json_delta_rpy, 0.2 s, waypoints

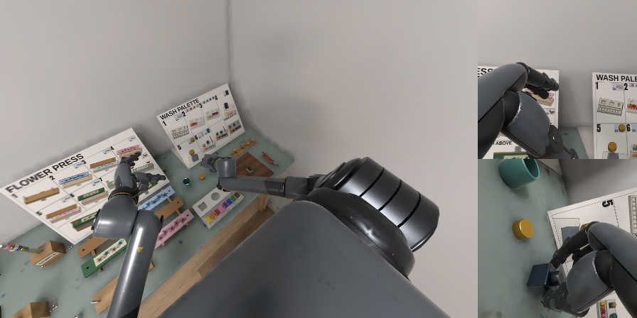R 576 -250 834, 33 -38 -87, 86 50 10, 16, tips 17 23 124, 25 68 125, 6 44 75, -13 41 66. L 548 -7 1073, 42 -64 -65, -91 -29 -30, 96, tips 17 13 122, 29 -106 123, 6 -107 125, -18 -107 121. Base. Camera 108 -47 1535, 48 -38 -79, -62 -78 0

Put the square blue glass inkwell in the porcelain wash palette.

{"right": {"position": {"x": 0.0, "y": -0.1, "z": -0.1}, "rotation": {"roll": 0.0, "pitch": 0.0, "yaw": -0.1}, "grip": 0.01, "thumb": {"thumb_x": 1.0, "thumb_y": 7.0, "thumb_z": -1.0}, "index": {"index_x": 0.0, "index_y": -8.0, "index_z": -2.0}, "middle": {"middle_x": 0.0, "middle_y": 0.0, "middle_z": -2.0}, "ring": {"ring_x": 0.0, "ring_y": 0.0, "ring_z": -2.0}}, "left": {"position": {"x": 0.0, "y": -0.1, "z": 0.0}}, "base": {"forward": 0.0, "left": -0.1, "turn_left": 0.0}}
